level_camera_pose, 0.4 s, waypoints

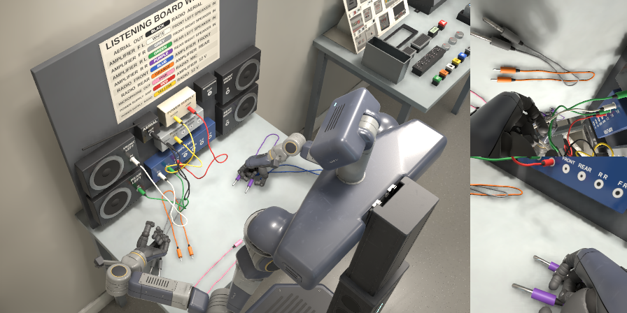R 88 1570 1108, -15 93 -33, -91 0 42, 12, tips 17 27 107, 17 66 108, 6 43 74, -10 40 66, -21 39 60. L -212 1407 838, 28 -25 93, -32 -93 -16, 12, tips 18 -28 106, 18 -67 108, 7 -44 74, -10 -40 66, -21 -39 59. Base. Camera 1571, 2 79 62, 100 -2 0
R522893527485593467409500542012t500500500i500500500m500500500r500500500l500500500 L447852460528475593468407484012t500500500i500500500m500500500r500500500l500500500 B500500500

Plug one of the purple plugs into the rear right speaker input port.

R522893527485593467409500542005t500505500i501494500r500500499l499500499 Li500500499
